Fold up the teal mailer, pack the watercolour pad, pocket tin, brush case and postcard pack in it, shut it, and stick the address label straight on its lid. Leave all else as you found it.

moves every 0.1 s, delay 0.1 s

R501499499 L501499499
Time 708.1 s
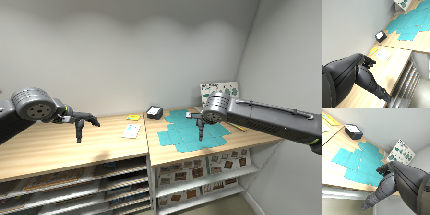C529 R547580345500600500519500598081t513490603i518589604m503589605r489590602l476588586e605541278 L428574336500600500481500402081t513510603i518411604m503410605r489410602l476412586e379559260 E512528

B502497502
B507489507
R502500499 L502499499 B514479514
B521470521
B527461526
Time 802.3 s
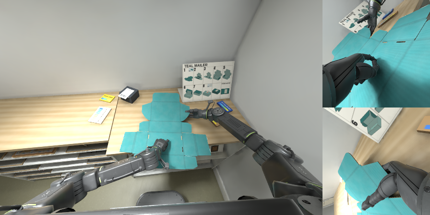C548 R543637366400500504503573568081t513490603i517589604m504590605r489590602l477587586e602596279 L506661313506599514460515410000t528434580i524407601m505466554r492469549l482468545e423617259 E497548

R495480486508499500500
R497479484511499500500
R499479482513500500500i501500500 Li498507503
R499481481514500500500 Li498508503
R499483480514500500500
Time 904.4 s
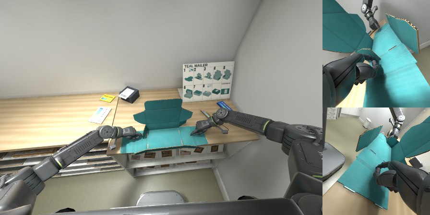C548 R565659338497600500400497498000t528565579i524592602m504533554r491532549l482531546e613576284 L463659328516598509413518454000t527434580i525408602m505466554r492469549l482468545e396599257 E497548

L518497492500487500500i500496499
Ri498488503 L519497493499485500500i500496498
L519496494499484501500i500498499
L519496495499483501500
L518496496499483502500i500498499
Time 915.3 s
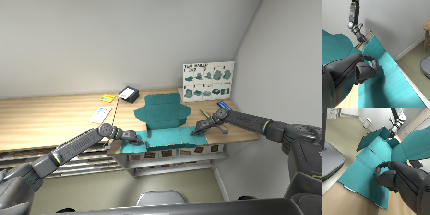C548 R565659338497600500400497498000t528565579i524592602m504533554r491532549l482531546e613576284 L464658321517598502402518487000t527434580i523409603m505466554r492469549l482468545e397597261 E497548

L517497504500503500500
L518497503500504500500i501498499
L518498502500504500500
L519499500500505500500
Ri498488504 L519499497500505500500i501497498
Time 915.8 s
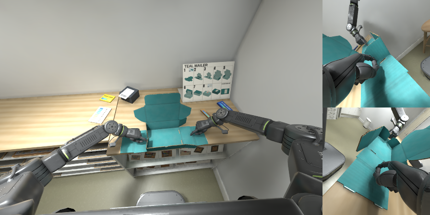C548 R565659338497600500400497498000t528565579i524592602m504533554r491532549l482531546e613576284 L471657323518598501402518492000t527434580i524409603m505466554r492469549l482468545e401599265 E497548

L518499496500506500500
L518499495500506500500
L517500494500506500500
L516501492500506500500i500499500
L515502490500506500500
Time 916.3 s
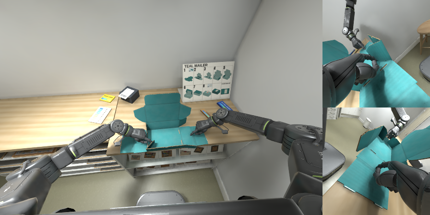C548 R565659338497600500400497498000t528565579i524593602m504533554r491532549l482531546e613576284 L478657321517598499402517501000t527434580i524407601m505466554r492469549l482468545e404600268 E497548

L513502489500505500500
L511503490500504500500i500499500
L508503491500503500500
L505502494
hold
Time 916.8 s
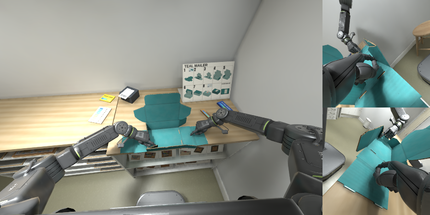C548 R565659338497600500400497498000t528565579i524593602m504533554r491532549l482531546e613576284 L482658317517598498402517506000t527434580i524407602m505466554r492469549l482468545e406601268 E497548

Ri498487503 Li501499499
hold
hold
Li501500500
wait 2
Ri498487504
hold
Li501501501
hold
